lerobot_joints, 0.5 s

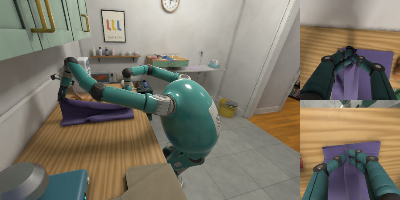R joints 127 28 -70 93 107 -88 -40, 390 118 942, -12 12 -99, -68 72 17, 2, tips 0 -17 145, 12 2 146, -12 2 146. L joints 121 65 -64 53 -114 102 -35, 682 431 1045, 23 34 -91, 72 -69 -8, 0, tips 0 12 145, 12 -2 145, -12 -2 145. Torso joints 371. Base. Camera -177 846 1433, 42 -79 -44, -87 -48 3
{"right_j1.pos": 126.6, "right_j2.pos": 28.2, "right_j3.pos": -70.0, "right_j4.pos": 92.9, "right_j5.pos": 107.3, "right_j6.pos": -88.3, "right_j7.pos": -39.8, "right_grip.pos": 1, "right_thumb_x.pos": 0.0, "right_thumb_y.pos": -16.7, "right_thumb_z.pos": 145.3, "right_index_x.pos": 11.5, "right_index_y.pos": 1.7, "right_index_z.pos": 145.7, "right_middle_x.pos": -11.5, "right_middle_y.pos": 2.3, "right_middle_z.pos": 146.3, "left_j1.pos": 120.9, "left_j2.pos": 64.5, "left_j3.pos": -64.2, "left_j4.pos": 53.1, "left_j5.pos": -113.7, "left_j6.pos": 102.5, "left_j7.pos": -34.6, "left_grip.pos": 0, "left_thumb_x.pos": 0.0, "left_thumb_y.pos": 12.0, "left_thumb_z.pos": 144.6, "left_index_x.pos": 11.5, "left_index_y.pos": -1.7, "left_index_z.pos": 145.2, "left_middle_x.pos": -11.5, "left_middle_y.pos": -1.7, "left_middle_z.pos": 144.8, "t1.pos": 371.2, "forward.pos": 0.0, "left.pos": 0.0, "turn_left.pos": 0.0}

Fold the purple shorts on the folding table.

{"right_j1.pos": 125.6, "right_j2.pos": 28.9, "right_j3.pos": -69.6, "right_j4.pos": 93.1, "right_j5.pos": 107.4, "right_j6.pos": -87.6, "right_j7.pos": -40.5, "right_grip.pos": 0, "right_thumb_x.pos": 0.0, "right_thumb_y.pos": 9.5, "right_thumb_z.pos": 131.8, "right_index_x.pos": 11.5, "right_index_y.pos": -16.1, "right_index_z.pos": 136.0, "right_middle_x.pos": -11.5, "right_middle_y.pos": -17.1, "right_middle_z.pos": 135.6, "left_j1.pos": 120.4, "left_j2.pos": 63.0, "left_j3.pos": -64.7, "left_j4.pos": 53.2, "left_j5.pos": -114.9, "left_j6.pos": 100.9, "left_j7.pos": -32.9, "left_grip.pos": 0, "left_thumb_x.pos": 0.0, "left_thumb_y.pos": -11.9, "left_thumb_z.pos": 131.7, "left_index_x.pos": 11.5, "left_index_y.pos": 15.2, "left_index_z.pos": 136.1, "left_middle_x.pos": -11.5, "left_middle_y.pos": 14.2, "left_middle_z.pos": 136.4, "t1.pos": 371.2, "forward.pos": 0.0, "left.pos": 0.0, "turn_left.pos": 0.0}
